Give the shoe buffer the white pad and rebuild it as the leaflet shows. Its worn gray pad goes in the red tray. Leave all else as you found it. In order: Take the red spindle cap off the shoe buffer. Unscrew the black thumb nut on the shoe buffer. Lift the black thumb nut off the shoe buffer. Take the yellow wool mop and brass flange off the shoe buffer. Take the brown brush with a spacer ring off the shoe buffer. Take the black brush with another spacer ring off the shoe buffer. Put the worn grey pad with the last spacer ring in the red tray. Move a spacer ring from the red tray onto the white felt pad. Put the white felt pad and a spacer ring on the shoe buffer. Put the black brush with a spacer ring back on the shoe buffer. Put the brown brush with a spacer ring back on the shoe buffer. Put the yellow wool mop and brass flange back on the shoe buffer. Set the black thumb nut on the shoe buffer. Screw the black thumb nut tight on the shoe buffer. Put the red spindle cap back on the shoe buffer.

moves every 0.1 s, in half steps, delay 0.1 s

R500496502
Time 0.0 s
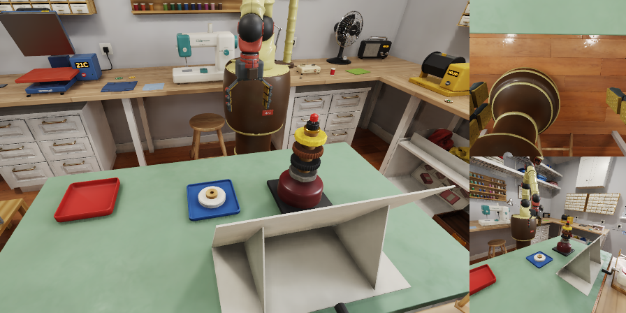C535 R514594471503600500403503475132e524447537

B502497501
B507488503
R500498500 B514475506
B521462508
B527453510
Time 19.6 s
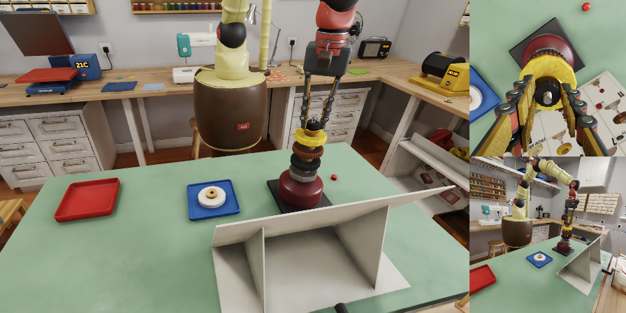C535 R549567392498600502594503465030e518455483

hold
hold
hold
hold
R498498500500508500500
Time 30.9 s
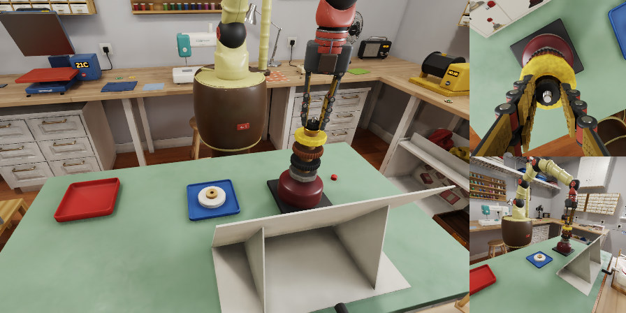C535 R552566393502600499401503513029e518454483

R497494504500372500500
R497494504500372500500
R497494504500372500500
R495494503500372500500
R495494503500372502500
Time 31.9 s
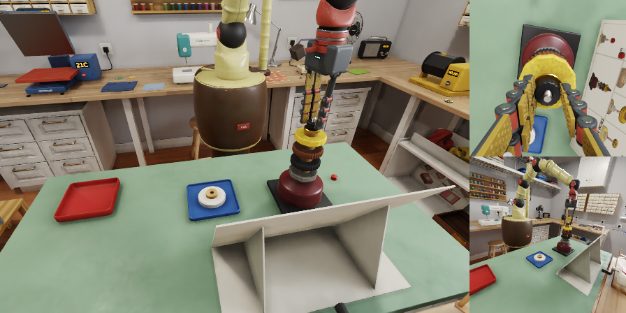C535 R549566393499600503549502413029e518454483

R494494501500398500500
R494494501498444500500
hold
hold
hold
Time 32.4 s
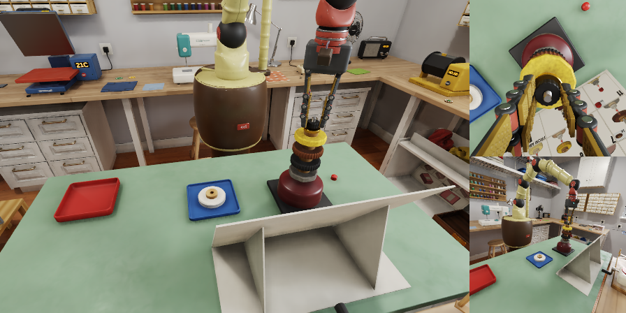C535 R549566391498600501594502465029e518454483

R496494501500502500514
R496494501500502500512
hold
hold
hold
hold
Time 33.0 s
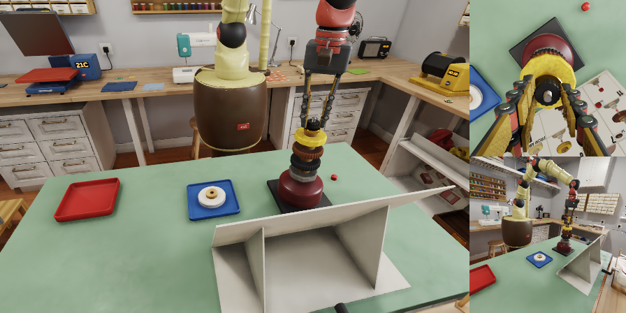C535 R549566391498600502594502465032e518454483

hold
hold
R498498500500526500500
R498498502500574500500
R498498502500612500500
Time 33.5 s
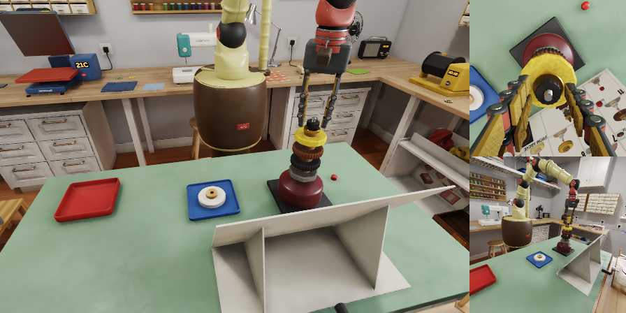C535 R549566391498600502591503459042e518455483

R498496502500626500500
R498496502500628500500
R498496502500628500500
R496498501500628500500
R496496501500628500500
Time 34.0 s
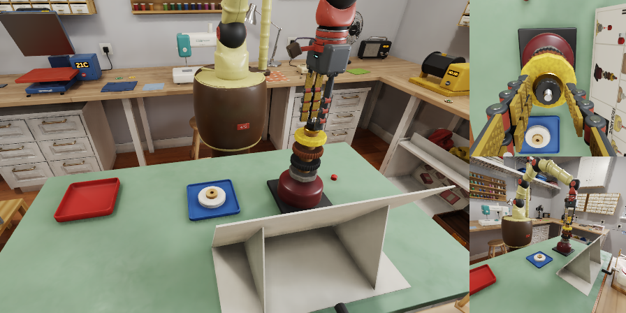C535 R549566393500600503511503401042e518455483

R498496502500628500500
R498496502500628500500
R498498502500628500500
R498498502500628500500
R498498502500628500500
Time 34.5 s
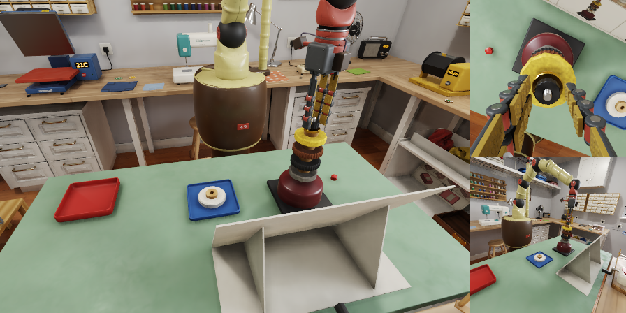C535 R551566394502600501416502446042e518455483

R497496504500628500500
R497496504500628498500
R498496502500628498500
R496496501500628500500
R498496502500628500500
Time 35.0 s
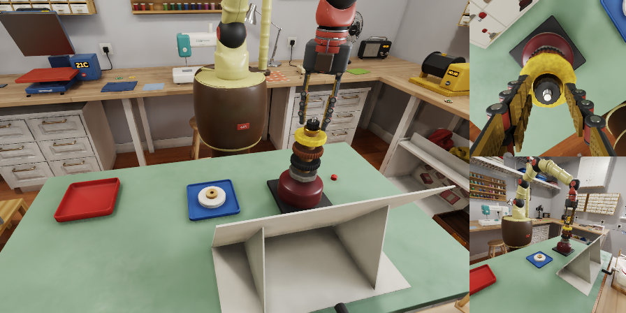C535 R552566393502600498415503552042e518455483

R500496502500628500500
R500498502500628500500
R498498502500628500500
R496498501500628500500
R495496503500600500460
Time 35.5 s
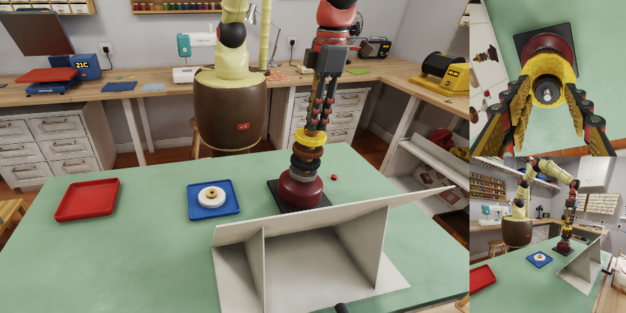C535 R552566391499600498509502600042e518455483

R498496502498554500460
R498496502498516500460
hold
hold
R498498502500500500460
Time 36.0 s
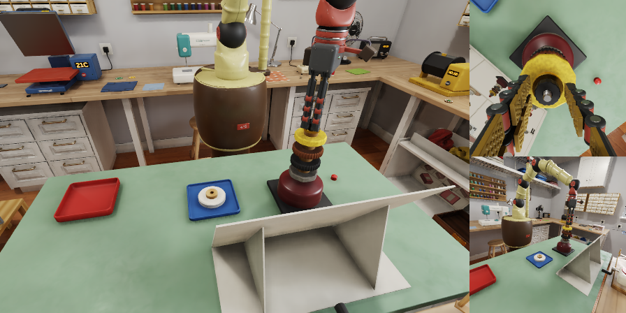C535 R551566390498600498552503585040e518455483

hold
hold
hold
hold
R498498502500472500500
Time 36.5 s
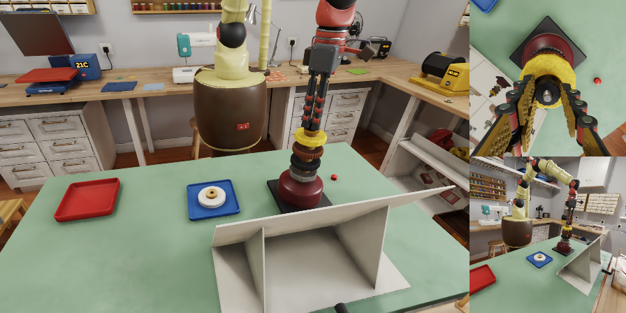C535 R551566390498600498552503585030e518455483

R498496502500426500500
R498496502500388500500
R498496502500374500500
R498496502500372500500
R497496504500372500500
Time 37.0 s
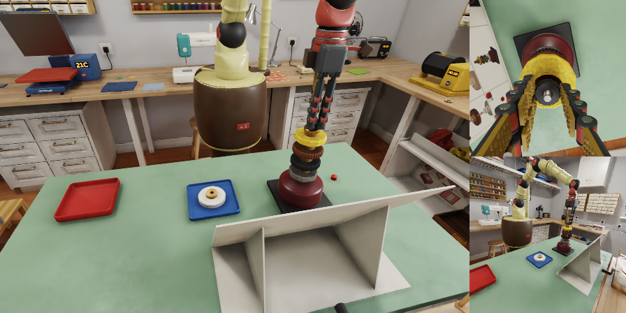C535 R552566391500600497490503599029e518455483

R497496504500372500500
R497496504500372500500
R497494504500372500500
R497494504500372500500
R497494504500372500500
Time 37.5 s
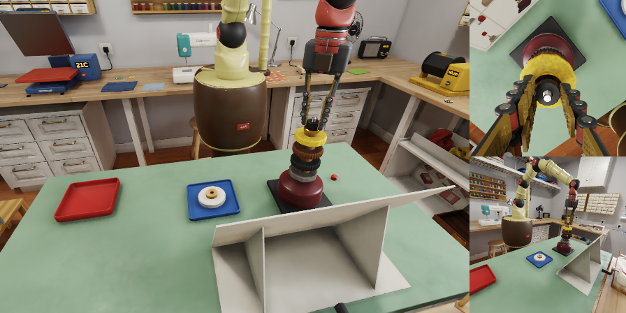C535 R552566393503600498406503535029e518455483

R497494504500372500500
R497494504500372500500
R497494504500372500500
R495494503500372500500
R495492503500370500500
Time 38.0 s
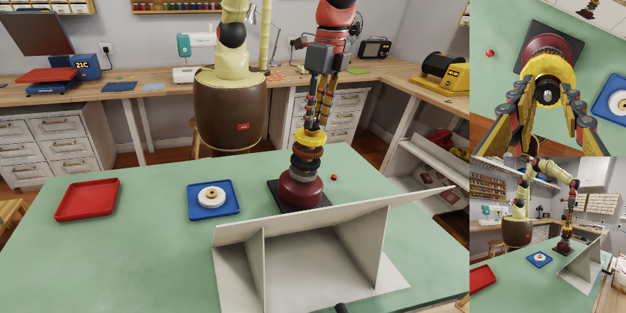C535 R551566394503600501427503432029e518455483

R495492503500370500500
R495492503500372500500
R495492503498372500500
R495490503498372500500
R495490503500372500500
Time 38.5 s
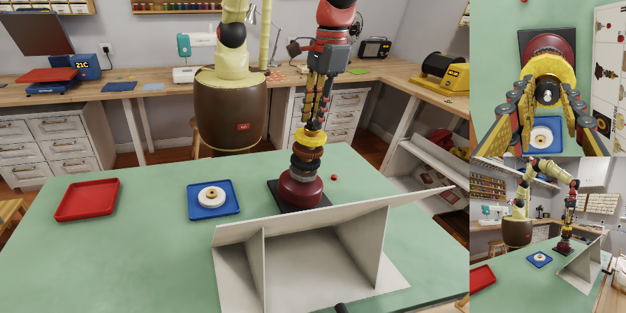C535 R549566393500600503529503404029e518455483

R495490503500372500500
R496494501500398500500
R498498502500446500500
R498498502500484500500
Re506498489
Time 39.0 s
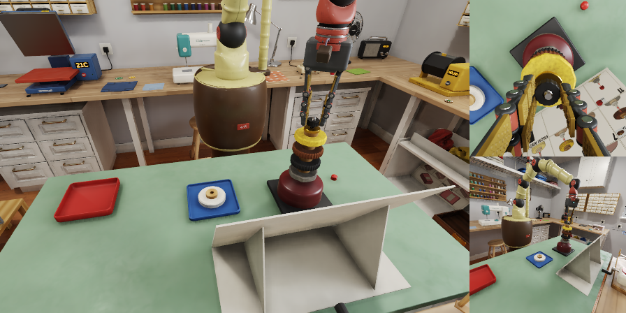C535 R549565391498600502593503464029e518455483

hold
hold
hold
R496490501
R496480501
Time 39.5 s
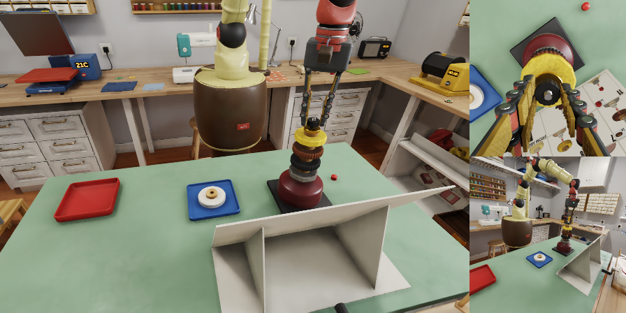C535 R549565391498600502593503464029e518454483

R496466501
R498456502
R496458501
R496468501
R496482501
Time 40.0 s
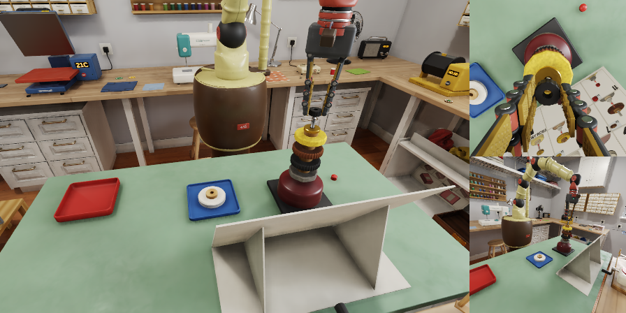C535 R549557391498600501593503464029e517452485

hold
hold
hold
hold
R488494508498510500500
R477494516500524500500
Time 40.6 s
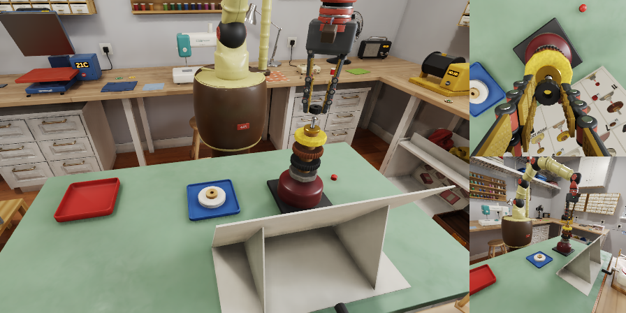C535 R549556391498600502593503464029e517452485

R456498530500544500500
R440510540500562500500
R430536546500574500500
R432562547500576500500
R442586538502572500500
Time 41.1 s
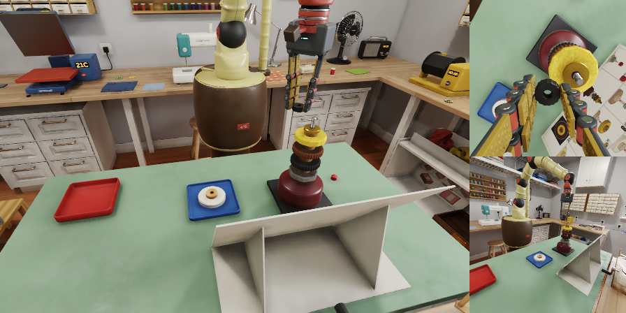C535 R538559399499600502571502430029e512447492

R452598530502566500500
R457604525500566500500
R458606527500568502500
R460602527500570502500
R462602528500568500500
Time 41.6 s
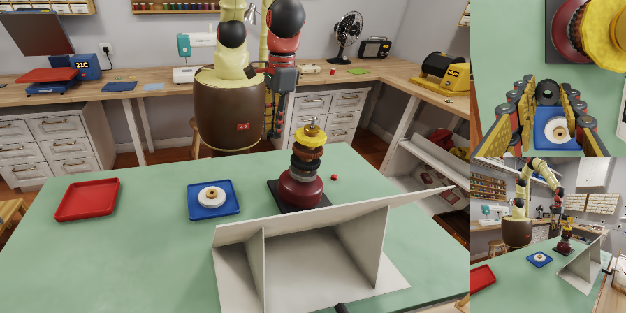C535 R526584408500600503518503402029e509452488

R465604526498564500500
R465608526498560500500
R467608524500560502500
R470602521500560500500
R479588512498540500500
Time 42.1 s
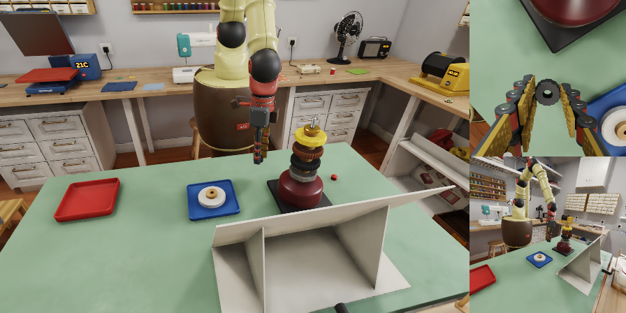C535 R518611414502600503463503407029e507462478

R489570506498518500500
R498546502
R500528502
R500512502
hold
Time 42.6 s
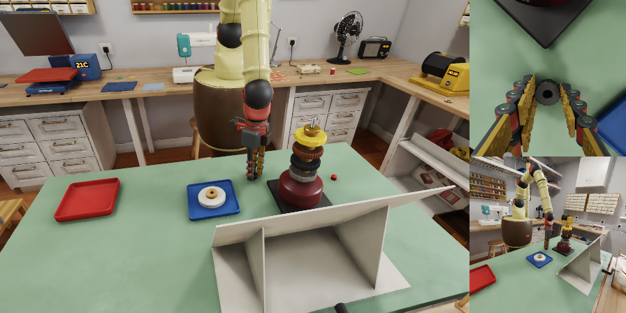C535 R516628416502600502446503416029e507472470

hold
hold
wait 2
R502496500
hold
hold
